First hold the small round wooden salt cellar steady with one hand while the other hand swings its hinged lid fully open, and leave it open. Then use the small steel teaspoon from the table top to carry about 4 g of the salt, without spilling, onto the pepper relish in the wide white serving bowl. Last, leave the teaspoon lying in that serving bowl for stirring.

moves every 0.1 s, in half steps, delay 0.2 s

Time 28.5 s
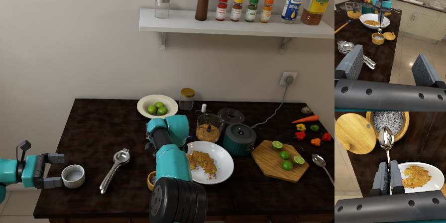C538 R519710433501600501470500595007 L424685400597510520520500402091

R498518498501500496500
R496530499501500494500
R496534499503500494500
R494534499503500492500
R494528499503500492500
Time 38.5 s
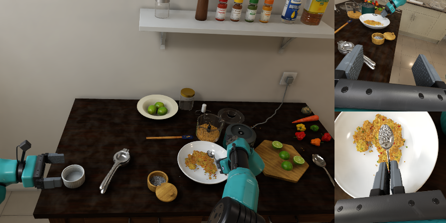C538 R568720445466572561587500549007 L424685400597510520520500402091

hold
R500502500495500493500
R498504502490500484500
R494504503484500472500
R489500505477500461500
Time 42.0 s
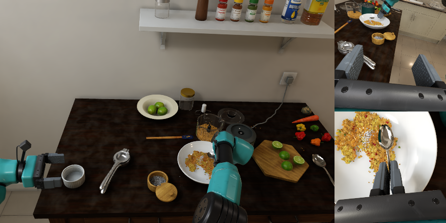C538 R569725451480586547592500538007 L424685400597510520520500402091

hold
hold
R500492500
R498482498500498500500
R489468494498494498500
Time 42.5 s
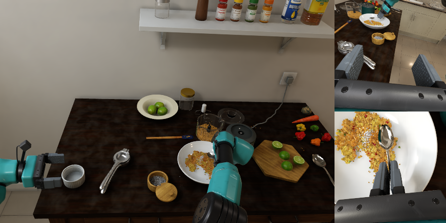C538 R569725451480586547592500538007 L424685400597510520520500402091

R475458491497486494500
R458454484493474489500
R443452476490466486500
R433454471488460484500
R428458468486456484500
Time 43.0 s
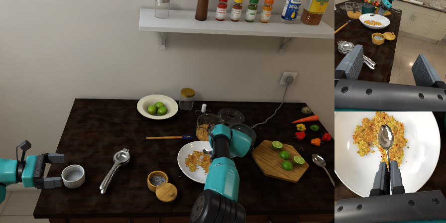C538 R562715448479589541586496551007 L424685400597510520520500402091

R424466467484454484500
R425476470486454482500
R423490469486454482500
R424500467486454484500
R426508468486454484500
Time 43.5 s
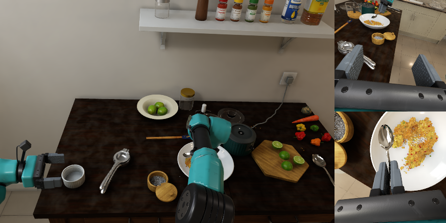C538 R542706440482596521556492583007 L424685400597510520520500402091

R427516470486456482500
R433522473488458482500
R443522476490464486500
R458518482491474491500
R471512488495482493500
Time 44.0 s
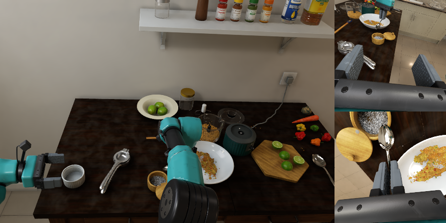C538 R523710431492600504517497598007 L424685400597510520520500402091

R487506492
R496502497498498500500
hold
R500500500500500500500
hold
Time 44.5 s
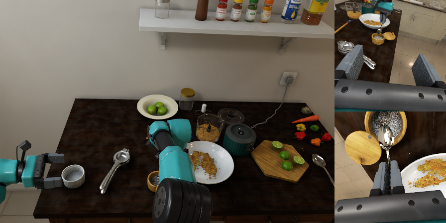C538 R518712429496600500506501600007 L424685400597510520520500402091

R500500500
R498506502
R498514502500500498500
R496526501501500496500
R494534501501500496500
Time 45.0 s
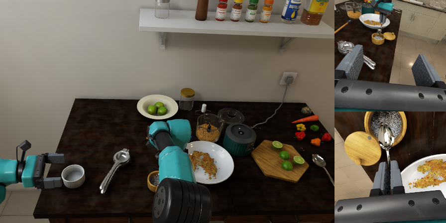C538 R518713429496600500506500600007 L424685400597510520520500402091

R494536501501500496500
R496532501500500498500
R498526500499500504500
R500520500500500512500
R500516500501500520500
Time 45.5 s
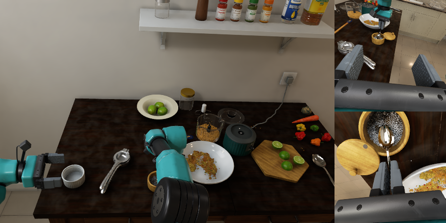C538 R517721429499600500506500600007 L424685400597510520520500402091

R498514502503500525500
R498512500502500527500
R500508500502500529500
R504504501502500529500
R506500501502500529500
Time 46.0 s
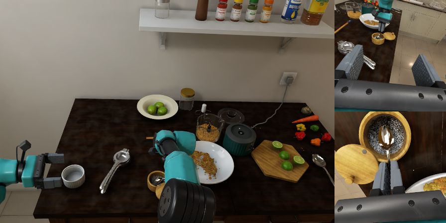C538 R516725429479598501506500600007 L424685400597510520520500402091

R506496499502500529500
R506494499502500531500
R506490499502500531500
R508488501502500531500
R506486501502500533500
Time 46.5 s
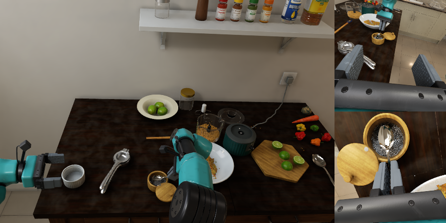C538 R518725429453588503506500600007 L424685400597510520520500402091

R506486499502500531500
R504486499503500525500
R504490501502500516500
R502496500
hold
